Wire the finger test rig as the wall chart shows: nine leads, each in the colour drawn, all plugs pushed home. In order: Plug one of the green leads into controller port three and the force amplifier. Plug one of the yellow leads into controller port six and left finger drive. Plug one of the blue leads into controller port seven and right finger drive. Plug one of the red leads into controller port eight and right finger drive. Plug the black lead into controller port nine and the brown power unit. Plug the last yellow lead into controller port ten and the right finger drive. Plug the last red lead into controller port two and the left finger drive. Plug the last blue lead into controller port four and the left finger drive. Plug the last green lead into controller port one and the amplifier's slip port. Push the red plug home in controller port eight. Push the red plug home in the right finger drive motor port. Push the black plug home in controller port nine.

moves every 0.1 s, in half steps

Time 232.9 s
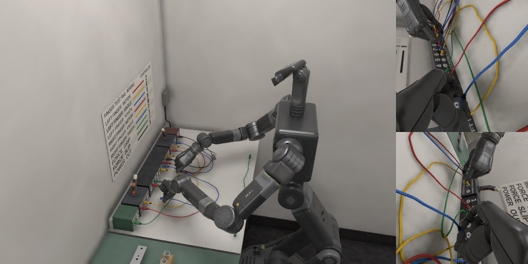C533 R471818645445583512454482413000t518536606i518557608m507545562r490543556l478542551e581781688 L454819594437578498491490401001t520466607i519444608m507455562r490457556l478459551e529773510

R432502460498468518500 L455504526498526498500
R429506463498470514500 L456508522498522498500
R433510468499474510500t502518488i504484488 L464510517500516498500t501480486i504517489
R447514481499480508500i504483488 L475512511502510500500t501484490i503513492r500499499l500499500
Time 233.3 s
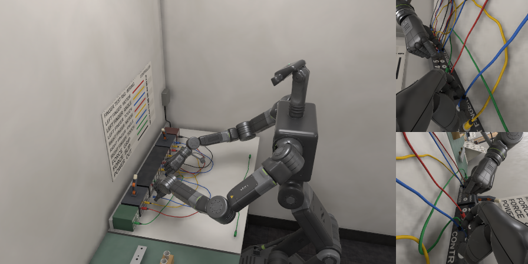C533 R457820638437578500473478406000t518536606i519557607m507545562r490543556l478542551e567777681 L445821598438579506478490403001t519466607i519444608m507455562r490457556l478459551e522769519

R466514490t502519487i504482487 L489510505t500489493i502509495m500499499l500499499
R483510496500496502500t502518488i504484489 L496504501i502508495l500499500
R494502499t501513492i503488492l500500499 L500500500
Rt500509495i502492495m500501499r500501499 Lm500501501l501500501
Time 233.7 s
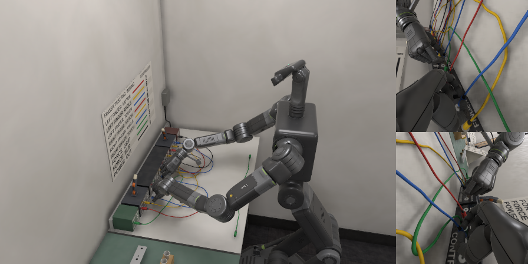C533 R453822637436577498477478405000t518536606i519557607m507545562r490543556l478542551e562776676 L444822599438578507477490403002t519465607i519443608m507454561r490456555l478457550e522769521

Rt500508495r500500499
Rl501500500
Rm500500501
hold
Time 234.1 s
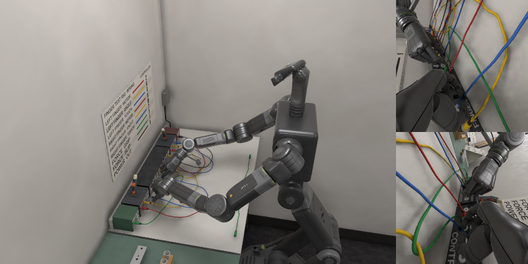C533 R453822637436577498477478405000t517536605i520557607m507546562r490543555l478542550e562776675 L444823599438578507477490403001t518465606i519443608m507455562r490456555l478458551e522769521

hold
R504498501 L504496499
R506498501 L506494501
hold
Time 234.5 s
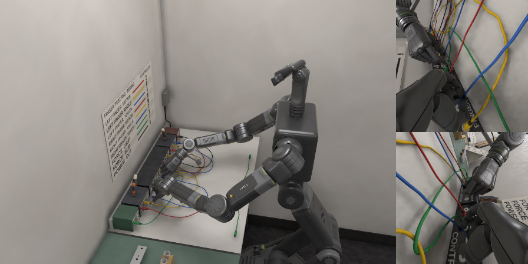C533 R453822638436577498477478405000t517536605i520557607m507546562r490543555l478542550e562776676 L444822599438578507477490403001t518465606i519443608m507455562r490456555l478458551e522769521

hold
R504498499
hold
L502498500
R500498500498502496500 L498500500497502494500
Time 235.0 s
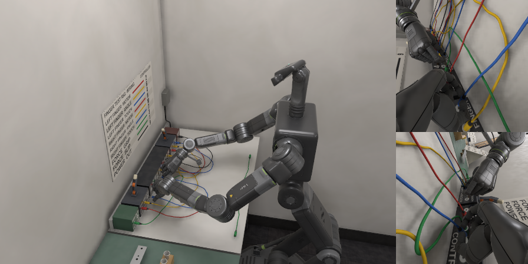C533 R453822637436577498477478405000t517536605i520556607m507546562r490543555l478542550e563776676 L444822599438578507477490403001t518465606i519443608m507455562r490456555l478458551e522769521

R496500501496506488500 L492504501496504488500
R492502501496508484500 L490502503497504490500
R492504501496508484500 L492500503
R494502503 L496498502
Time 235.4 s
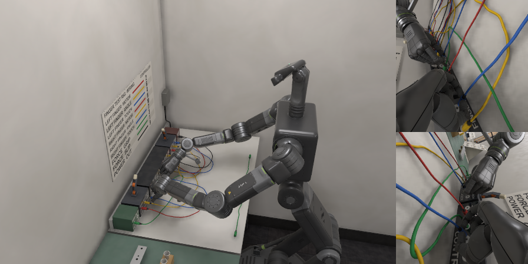C533 R452823638443582499470478407000t517536605i520556607m507546562r490543555l478542550e559774675 L443823599443582507474489404001t518465606i519443608m507455562r490456555l478458551e520767525

R498498502499502496500 L494496501
R496496501 L494496501
R494496501 L492496503
R492498503500500502500 L492498503500500502500
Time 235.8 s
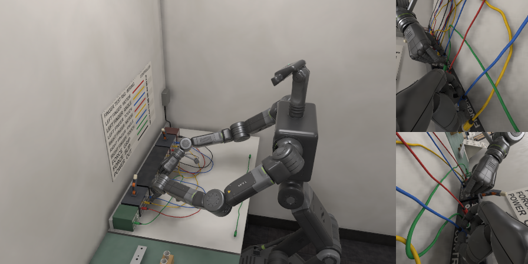C533 R451823638445583499469478407000t517536605i520556607m507546562r490543555l478542550e558773673 L441823600443582507474489404001t518465606i519443608m507455562r490456555l478458551e519766527

R492498503501500506500t503508496r500500501 L490496501i501509495r500501500l500501500
R492496503503500508500 L490496501502500504500t500487493i501511494
R490498501503500508500t502510495i501491496 L490496501t500485491i502513492
R490498503t501513493i501490494 L494498501500500502500t501483490i503515491
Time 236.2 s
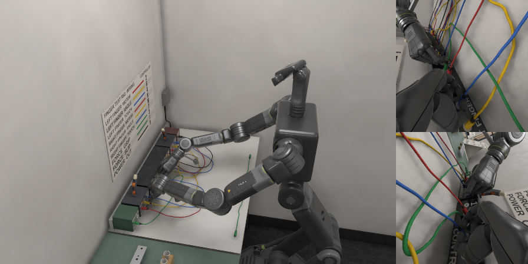C533 R450823639441581500470478407001t519535606i520556607m507546562r490543556l478542550e557773672 L440823600442581507474490404001t519465606i518443608m507455562r490457555l478458551e519766528

R492498503501502504500t501515492i501488493 Lt501481488i504517489
Rt502517490i502486491 Lt501479486i504519487
R498496502500500502500t502519488i503484490
Rt502520487i502483489
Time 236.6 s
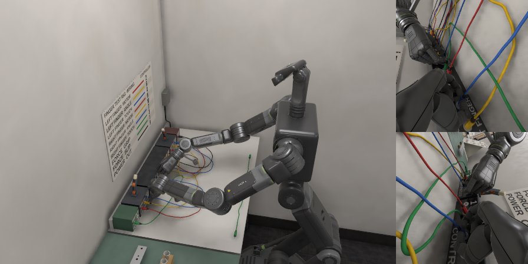C533 R449823639440580500470478407001t519535606i519556607m507546562r490543556l478542550e557773672 L440823600441581507474490404001t519465606i519443608m507455562r490457555l478458551e519766529

hold
hold
R502498500 L502498500
hold
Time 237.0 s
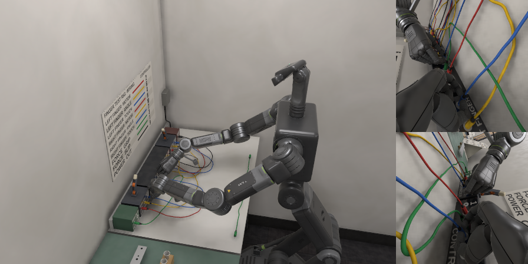C533 R449823639440580500471478407001t519535606i519556607m507546562r490543556l478542550e557774672 L440823600441581507474490404001t519465606i519443608m507455562r490457555l478458551e519766528

hold
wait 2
R502498500
L502498500
hold
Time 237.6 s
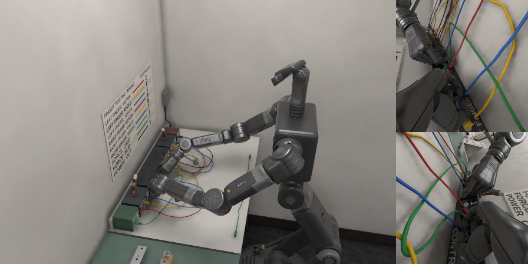C533 R449823638440580500471478407001t519535606i519557607m507546562r490543556l478542550e558774672 L440823600441580507474490404001t519465606i519443608m507455562r490457555l478458551e519766528

hold
Rt501514491i502488493 Lt500486492i502514492
R500496502t500504498i500497498 L500498500t500497498i501504498
R498496502t500499500i500501500 L498498500t500501500i500499500
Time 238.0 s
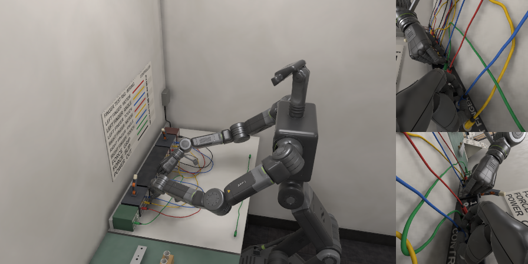C533 R449823639440580500471478407001t518535606i519557607m507546562r490543556l478542550e558774672 L439823600441581507474490404001t519465606i520443608m507455562r490457555l478458551e519766528

Rt500498500 Lt500502500i499498500
Rt500497500i500502500 Lt500502500i499497500
Rt500497500i499503500 Lt500503501i499497500
R502498500t500497500 Lt500503500i500497500
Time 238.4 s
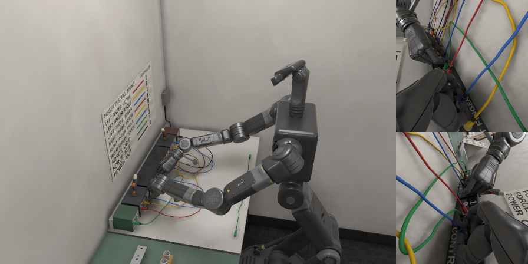C533 R448823639440580500470478407006t519532606i519560607m507546562r490543556l478542550e557773672 L439823600441581507474490404005t519468606i519440608m507455562r490457555l478458551e519766529

Rt500499500i500503500m500499504r500499502l500500502 Lt500503500i500498500
Rt499500500i500502500m500498507r500498506l500499503
Rm500498507r500499504l501498506 L504498498t500502500
R504498499m500499507r500497504l500499503
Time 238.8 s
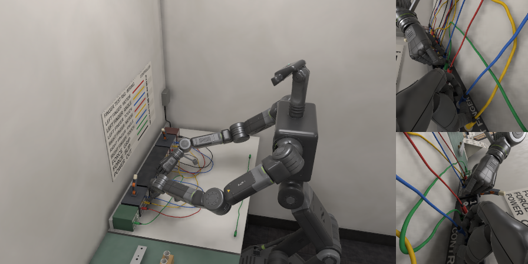C533 R448823639440580500470478407006t518532606i518562607m507543570r490542561l478540555e557773672 L439823600441580507474489404008t519470606i519438608m507455562r490457555l478458551e519766528

R506498497500498502500m500500505r500498504l501498504 L506500497
R512500496501496504500l501498503 L510502497500498502500t501501501
R517500494501494506500l501499503 L518504496501498504500
R521502493503494506500r500500502 L522504495503498506500
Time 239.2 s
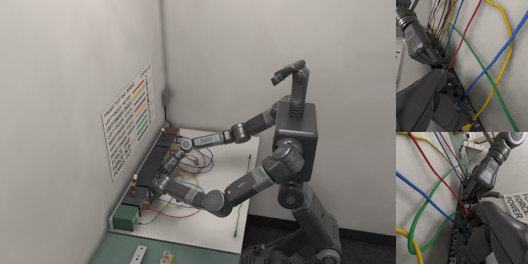C533 R450823638438578498474477406006t518532606i518562607m507544574r490539564l479539558e559775673 L441824600440580507475489404008t519470607i519438608m507455562r490457555l478458551e520767526

R517500494503494506500m500500501 L518502496503498506500
R512500496r500501501l500500501 L512502496
R506498497500498502500 Lt501500500
Lt501499500i500499500m500501502r500501502l500501501
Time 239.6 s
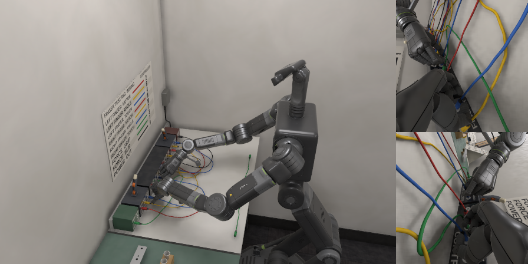C533 R452824637436577498476478405006t518532606i518562607m507543574r490540566l479539559e561776674 L443824599438578507476489403009t519470607i519438608m507455563r490457555l478458551e522769523

Lt500498500m500501506r500501504l500501503
R502498500 Lt499498500i499500500r500502507l501502506
Rt500501500 Lt498498499i499502499m500500510r500502509l501502508
Rt500505500i500496500 Lt499495499i500506499l501501506
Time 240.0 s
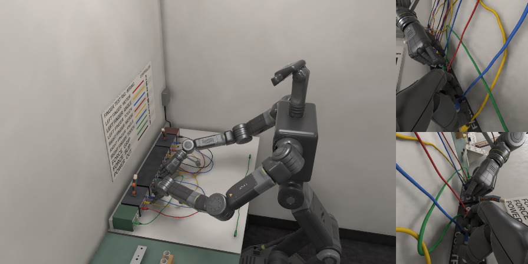C533 R452824637436577498477478405006t518532606i518562607m507543574r490540566l479539559e561777674 L443824599438578507476490403006t518468606i518439608m507457572r490460564l478461558e522769523

R500498500 L500496500
Ri500496500 Li501505500
Ri501496500 L500494502t500498500i501505500
Ri501496500
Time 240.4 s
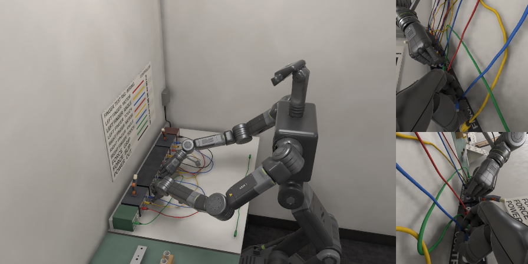C533 R452824637436577498477478405000t518536606i519557608m507543574r490540566l479539559e561776673 L443824599438578507476490403000t518464606i519445608m507456575r490460566l479461560e522769524

Rt499501500i500496500 Li500505500
Rt500497500i500498500 Lt500499499i500502499m500500499r500500499
R500496502t500501499i500498499m500500499 L500496500t500495498i501505497m500500497r500500497l500500498
R494496503t500505497i501496497m500500497r500500498l500501498 L494496501t501491496i502508495l501500497
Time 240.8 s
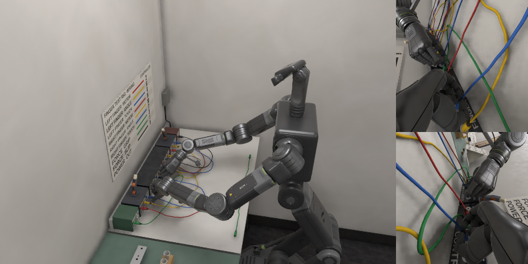C533 R452824638436577498477478405000t518535606i519555608m507543574r490540566l479539559e561776673 L443824600438578507476490403000t518464606i519447608m507456573r490460564l479461559e521769524

R490496503i501496498r500500497l501500497 L490494503m500500497r500500497
R486494504m500500497l501501497 L486494504m500500497r500500497l501499497
R483492506i501495498m500500497r500500497l501501497 L482494502m500500497r500500497
R479492509t499506498m500500497r500500497 L478496503m500500497r500500497l500500498
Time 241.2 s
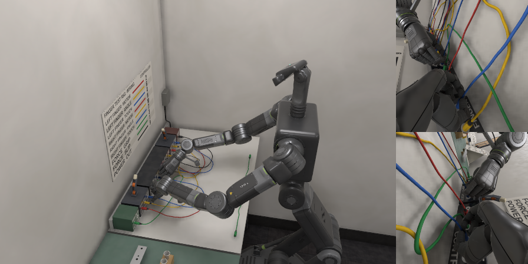C533 R451824637437577498477478405000t520536605i520554607m507544570r490540562l479540556e559775672 L442824600439579507476490404000t520463605i521447607m507456569r490460561l479460555e521768526

R475494511t499507497i500494497m500500497l500500498 L476494503m500500497r500500497l500500498
R475494511m500500497r500500497l500500498 L476494505
R479496509i501494497m500500497l500500498 L480496505m500500497r500499498l500499498
Rm500500497r500501497l500501498
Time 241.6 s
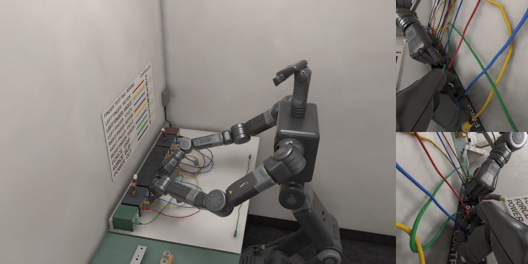C533 R450824638437577497477478405000t520536605i519554606m507544566r490540559l479540553e557774670 L441824600439579507476489404000t520463605i521447607m507456566r490460558l479460553e520768528

L482494502m500500497r500499498l500499498
Rm500501498l500501498
Rm500501498r499501499
Lm500499499r499498499l500499499
Lt498494498i499507497r499499500l500499500
R487494508t498503499i500499500m500500503r500500502l500499501 L484494502t498498499i499503498m500500503r500500502l500501501
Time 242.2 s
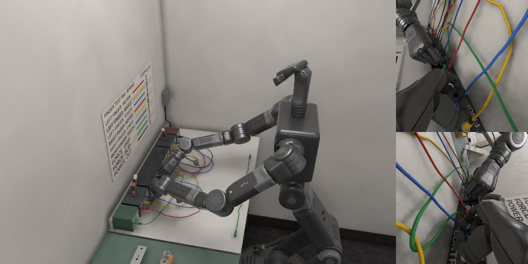C533 R450824638437577497477478405000t520536605i520554606m507545563r490542557l478541551e557774670 L441824600439579507476489404000t520463605i521447607m507455563r490458556l478458551e520768528

R493494505t498498501i499505502m500498507r500499506l501498505 L488494502t498503501i498496500m500502507r500501506l500501503
R502494502t497495502i498508502m500499507r500499505 L496494501t498505502i498491501m500501507r500501508l501502505
R510494499t497494502i498509502m500500506l500499504 L506494499t498506502i498490501m500500506r500501507
R514492496i497508502m499501505r500500502 L510496499t498505501i498490502m500499505l500501502
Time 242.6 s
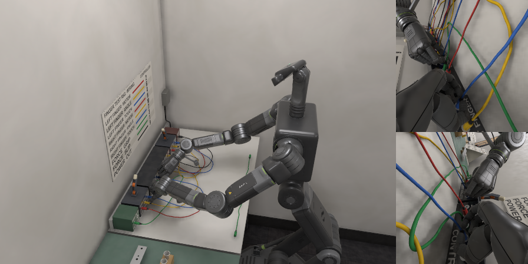C533 R450823638436577498477478405005t518532607i518561607m507543570r490541562l479539556e559775672 L440823600438578507476490403003t518467606i519441607m507457570r490460564l479460556e521768526

R522486495t500499500i499503501r500500502l500500502 L516494496t500502500i499495501r500500502l500500502
R533466492i500499500m500500502r500500502 L523484493i500500501
R547454490i500499500r500500502l501500502 L529472492t500499500
R553448487r500500502 L539462491l500500502
